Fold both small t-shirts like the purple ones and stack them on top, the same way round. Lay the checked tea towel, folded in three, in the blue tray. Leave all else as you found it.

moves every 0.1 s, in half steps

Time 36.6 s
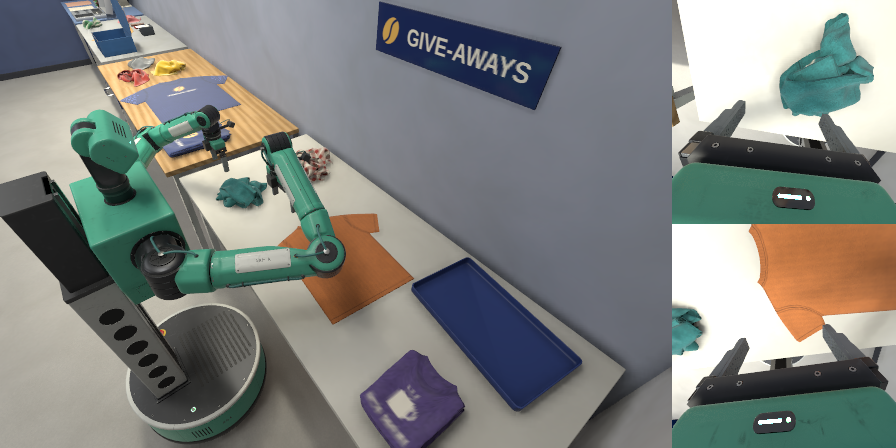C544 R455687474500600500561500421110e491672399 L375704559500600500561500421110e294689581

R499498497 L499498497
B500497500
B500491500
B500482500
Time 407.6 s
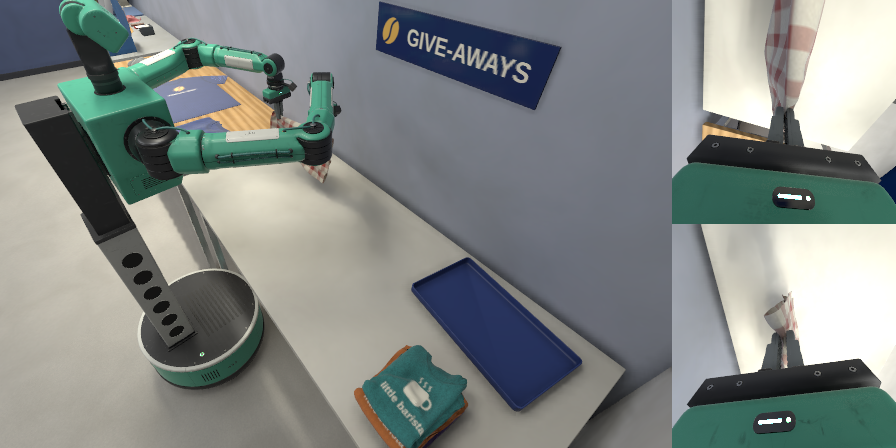C544 R488669552500600500431499427009e482621459 L439669598500600500431500428003e349613626

R557460511501490498500 L538464496500490500500
R554462508498490499497 L538466493501490498500
R554464508498492499500 L540466490501490498500
R551468509501492498500 L539468491500490500500
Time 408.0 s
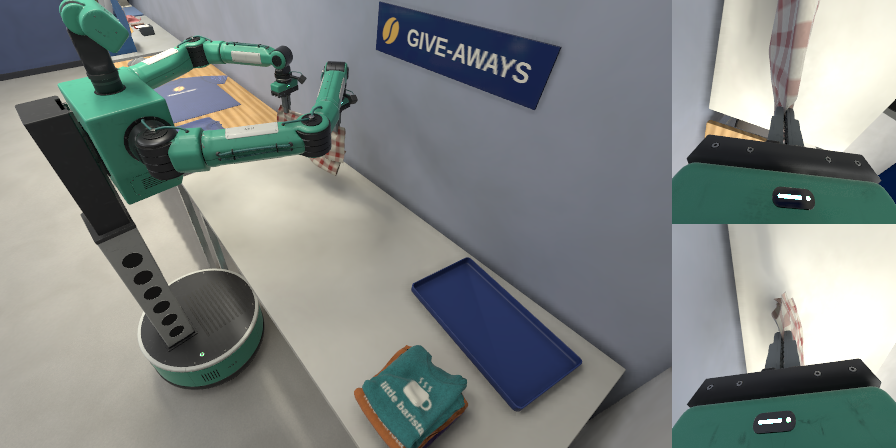C544 R501662554500600499436499423002e482617463 L448662596500600500437500423003e356610621

R551472509501492498497 L538470493500492500500
R548474510501492498500 L535472494501492498500
R538478508500492500500 L528476494501492498500
R523484505 L517484496
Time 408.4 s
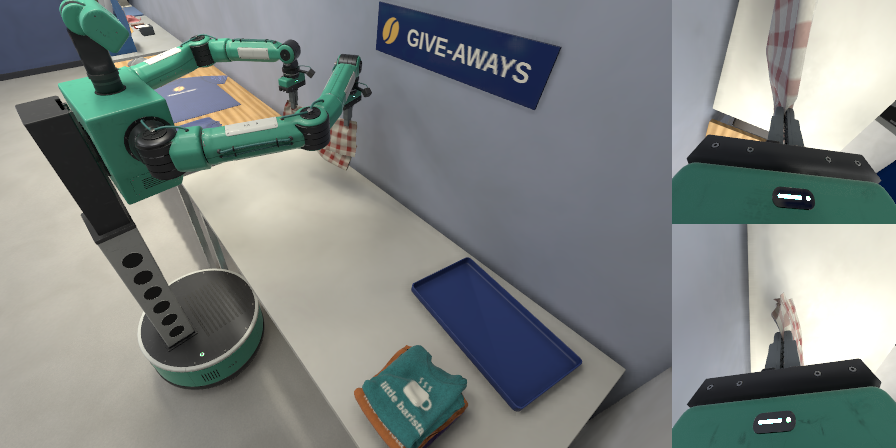C544 R511657556499600500441499419002e481615468 L456657595500600500441500419003e364608616

R508490503499498497500 L506492499500498500500
hold
hold
L497498501
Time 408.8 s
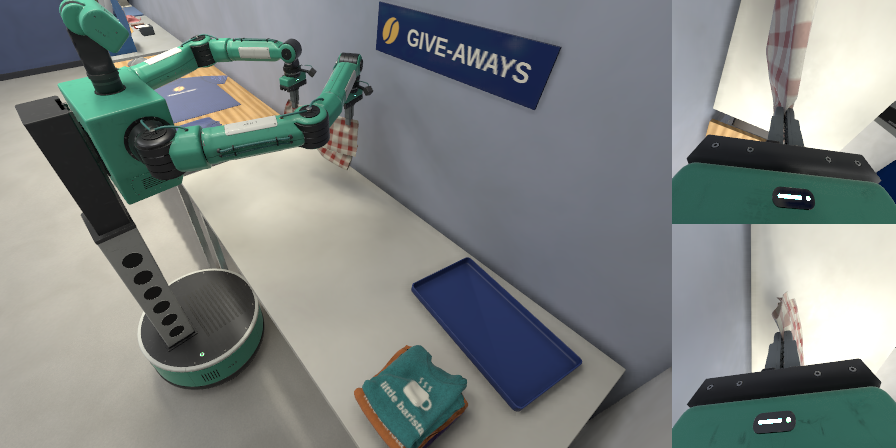C544 R511657556501600500441500419002e480614469 L456657595500600500441500419003e365608615

hold
hold
hold
hold
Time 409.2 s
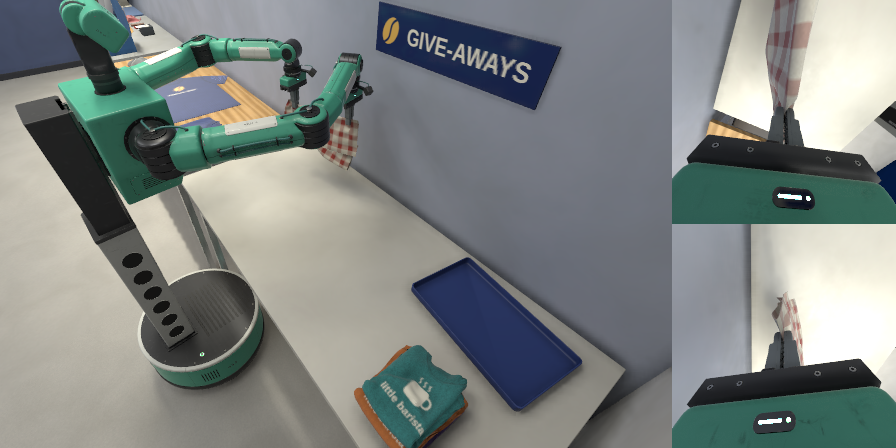C544 R512657556501600500441500419002e480614469 L456657595500600500441500419003e365608614

hold
hold
hold
hold
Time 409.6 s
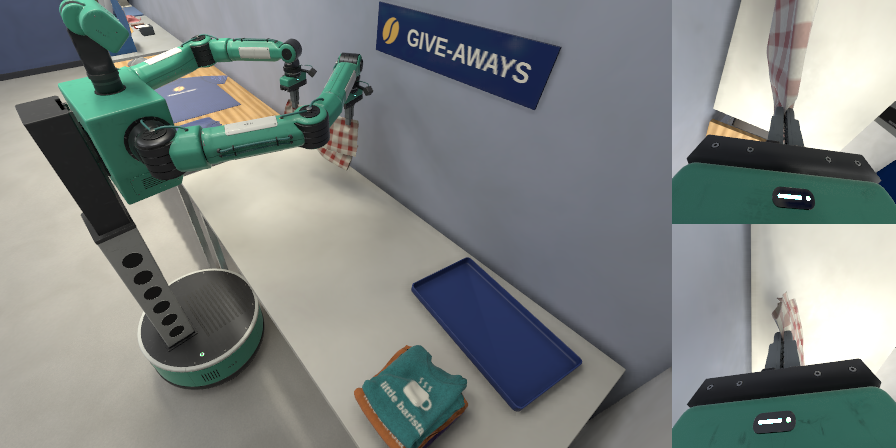C544 R512657556501600500441500419002e480614469 L456657595500600500441500419003e365608615

hold
hold
hold
hold
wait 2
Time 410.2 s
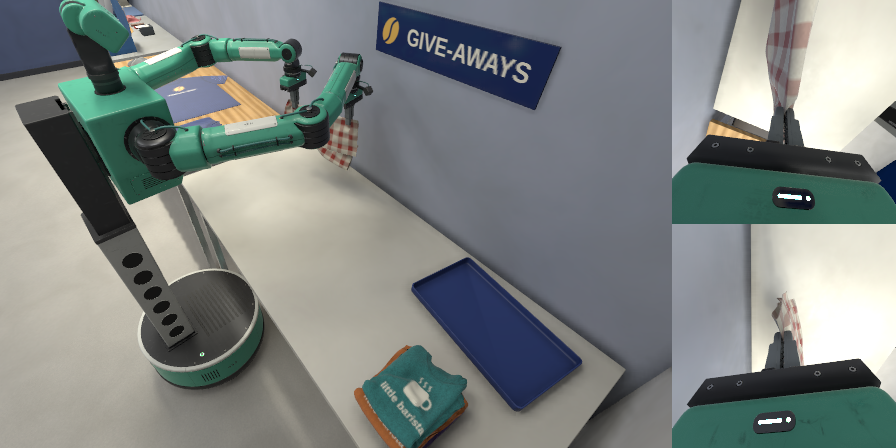C544 R512657556501600500441500419002e480614469 L456657595500600500441500419003e365608615

B500498499
B500490496
B500479491
B500467486
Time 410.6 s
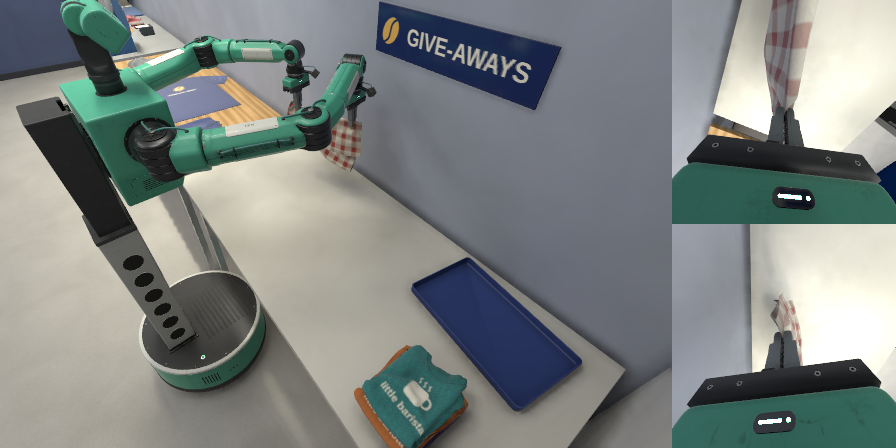C544 R516656550501600499440500420002e483614464 L462657589501600499440500420003e369608611

B500456480
B500447476
B499441474
L497496498 B499437472
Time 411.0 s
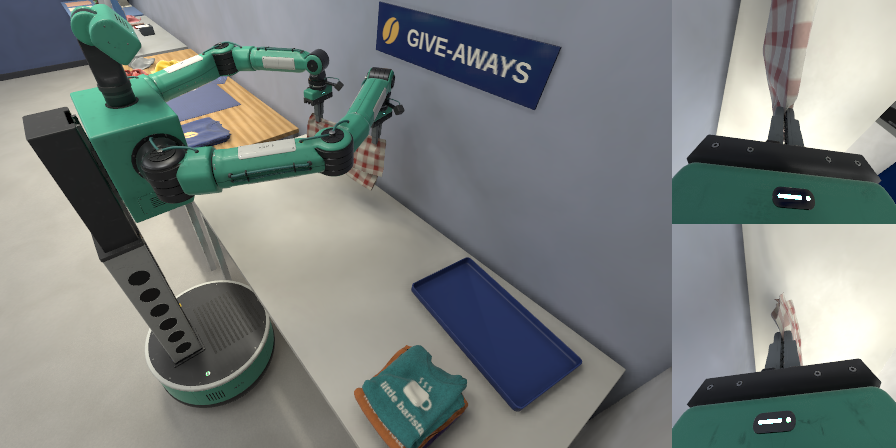C544 R537657516501600499434500425002e496614436 L486657560500600500434500425003e393608591

B499435471
B499436471
B499437472
B500443474
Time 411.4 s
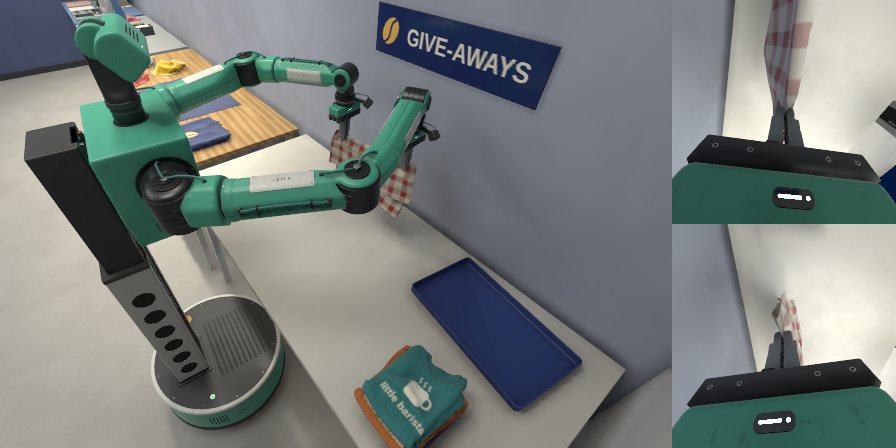C544 R557657477500600500428500431002e509614401 L509656524500600500428500431003e419607564

R496496502500500500500 B500449477
R495496504 B500459482
B500469486
B500481491
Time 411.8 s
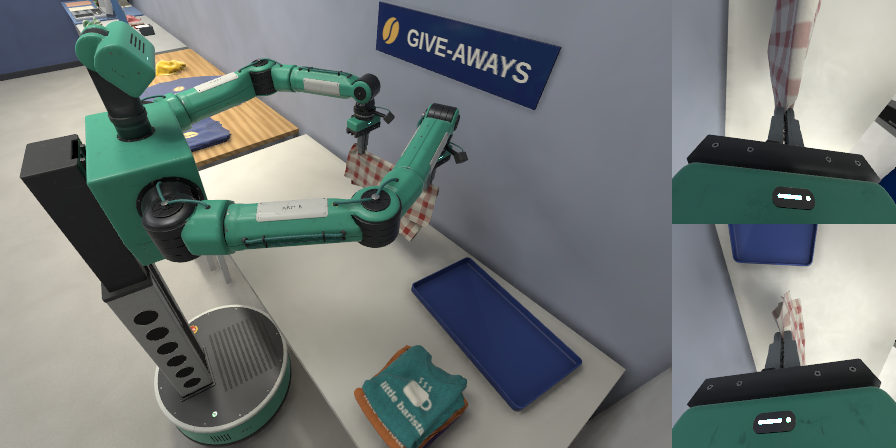C544 R567657453500600500425500434002e516614377 L522656503500600500425500434003e436607545

B500492496
B502493496
B505484493
B509472488
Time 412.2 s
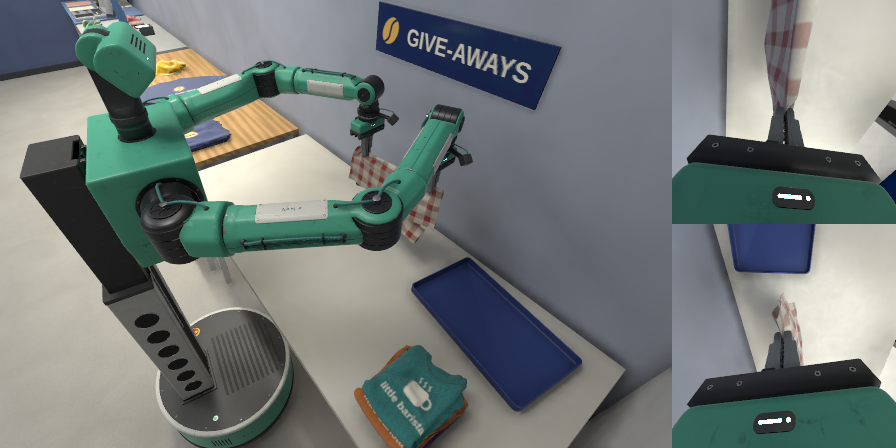C544 R570656448501600499424500435002e519614370 L526656498501600499424500436003e441608540

B512461483
B514453479
B516445476
B517441474
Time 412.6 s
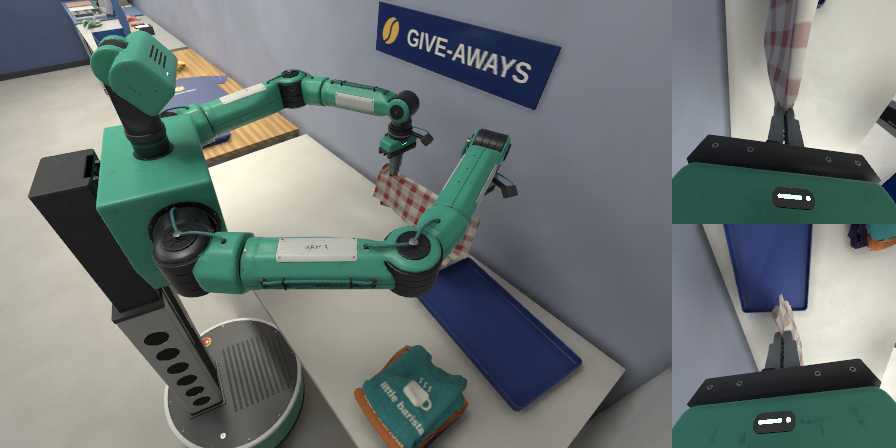C544 R588657416500600500419500441002e530614346 L548657470500600500419500441003e463608520

B518438473
B518437472
B518439472
B517442473
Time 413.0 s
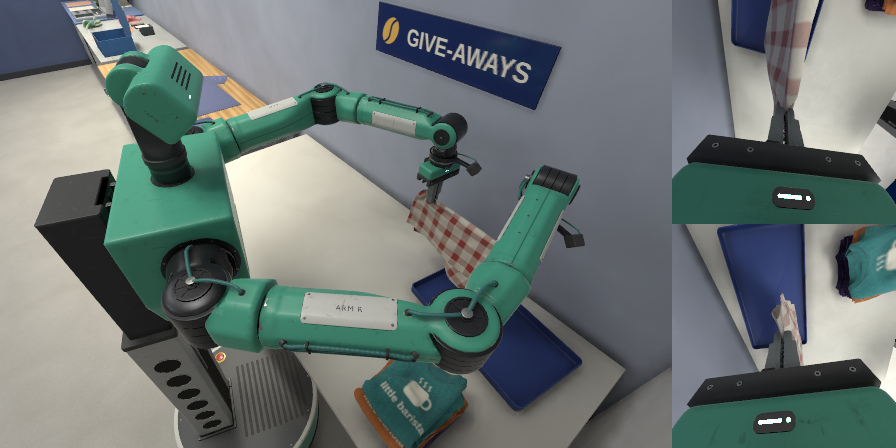C544 R606657378500600500415500448002e542614313 L570657435500600500415500448003e490607492

B515448476
B513455480
B511465484
B508476489
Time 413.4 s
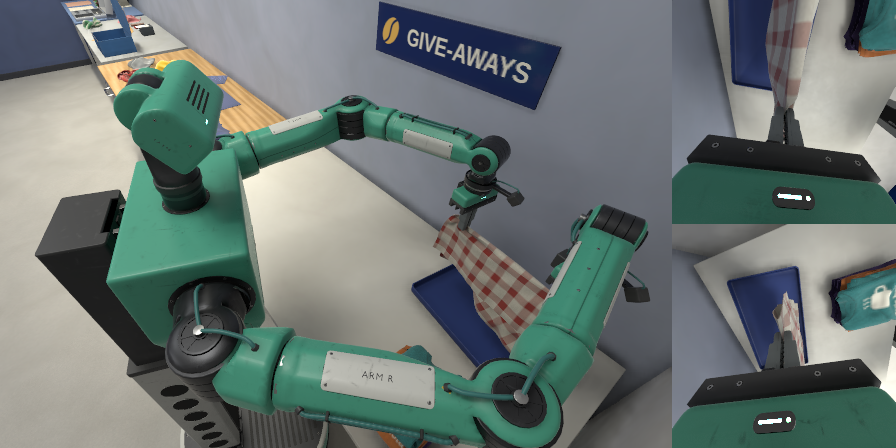C544 R617657351500600500412500453002e550614288 L584656410500600500412500453003e508607470

B504487494
hold
hold
hold
